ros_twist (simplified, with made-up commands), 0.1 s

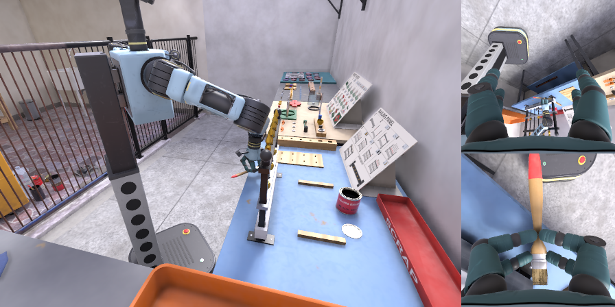R 418 -184 26, -11 1 -99, 6 100 0, 1, tips 19 -9 107, 19 9 108, -19 18 108, -19 -16 108. L 341 439 303, 1 -38 -93, 100 3 0, 112, tips 18 66 131, 19 -66 131, -19 -66 131, -19 66 131. Base. Camera -113 -924 618, 44 77 -47, 86 -51 -3

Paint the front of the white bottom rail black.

right_twist: {linear: {x: 0.007, y: 0.003, z: 0.000}, angular: {x: 0.00, y: 0.00, z: 0.00}}
right_gripper: {position: 0.000}
right_thumb: {thumb_x: 0.000, thumb_y: 0.000, thumb_z: 0.000}
right_index: {index_x: 0.000, index_y: 0.000, index_z: 0.000}
right_middle: {middle_x: 0.000, middle_y: 0.000, middle_z: 0.000}
right_ring: {ring_x: 0.000, ring_y: 0.000, ring_z: 0.000}
left_twist: {linear: {x: 0.000, y: 0.000, z: 0.000}, angular: {x: 0.00, y: 0.00, z: 0.00}}
left_gripper: {position: 0.112}
left_thumb: {thumb_x: 0.000, thumb_y: 0.000, thumb_z: 0.000}
left_index: {index_x: 0.000, index_y: 0.000, index_z: 0.000}
left_middle: {middle_x: 0.000, middle_y: 0.000, middle_z: 0.000}
left_ring: {ring_x: 0.000, ring_y: 0.000, ring_z: 0.000}
cmd_vel: {linear: {x: 0.000, y: 0.000}, angular: {z: 0.00}}
